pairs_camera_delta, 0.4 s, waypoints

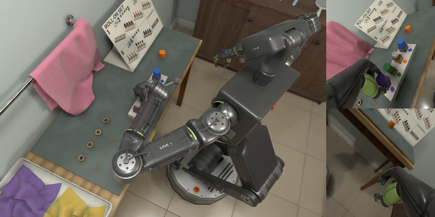R 365 -275 1469, -6 49 87, -97 -25 7, 33, tips 15 23 124, 23 71 125, 6 71 125, -10 41 66, -21 39 60. L -76 -51 1056, -6 49 87, 55 74 -38, 18, tips 15 -23 124, 15 -67 125, 7 -45 62, -10 -43 56, -22 -42 51. Base. Camera 1836, 6 -49 -87

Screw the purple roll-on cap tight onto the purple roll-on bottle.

R: position x=+0 y=+0 z=+0 rotation rx=-0.1 ry=+0.0 rz=+0.0 grip=+1 thumb thumb_x=+0 thumb_y=+0 thumb_z=+0 index index_x=+0 index_y=+0 index_z=+0 middle middle_x=+0 middle_y=+0 middle_z=+1 ring ring_x=+0 ring_y=+0 ring_z=+0 little little_x=+0 little_y=-1 little_z=+0 | L: position x=-22 y=+2 z=-3 rotation rx=+0.5 ry=-4.3 rz=-7.6 grip=-15 thumb thumb_x=+1 thumb_y=-15 thumb_z=-3 index index_x=+2 index_y=+15 index_z=-4 middle middle_x=+0 middle_y=+0 middle_z=+0 ring ring_x=+0 ring_y=+0 ring_z=+0 little little_x=+1 little_y=+1 little_z=+0 | base forward=+0 left=+0 turn_left=+0.0
